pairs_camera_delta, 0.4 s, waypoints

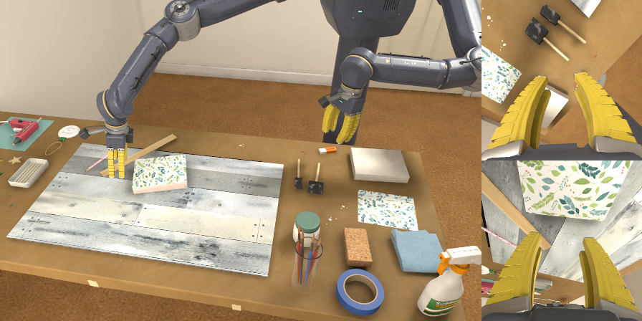R -397 19 1219, -16 77 62, 14 64 -75, 71. L 308 -83 1218, -13 79 60, -53 -57 63, 45. Camera 1607, -1 -76 -65

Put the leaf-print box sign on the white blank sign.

R: position x=+1 y=+8 z=+8 rotation rx=+0.0 ry=+0.0 rz=+0.1 grip=-1 | L: position x=-65 y=-14 z=+71 rotation rx=-2.0 ry=+9.9 rz=+12.0 grip=-1
